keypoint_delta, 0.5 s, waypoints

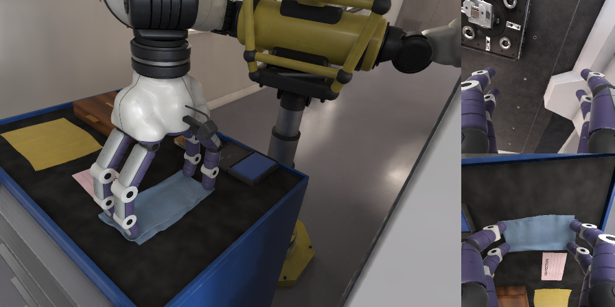R -86 389 451, 0 100 0, -66 0 -75, 153, tips 29 -89 235, 29 89 235, -29 89 235, -29 -89 235. L 902 283 401, 0 100 0, -91 0 41, 202, tips 29 117 235, 29 -117 234, -29 -117 234, -29 117 234. Camera 417, 6 54 84, 99 -10 0

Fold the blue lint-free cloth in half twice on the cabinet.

R500502500507501508493501492t500495500i500505500m500505500r500495500 L500500500
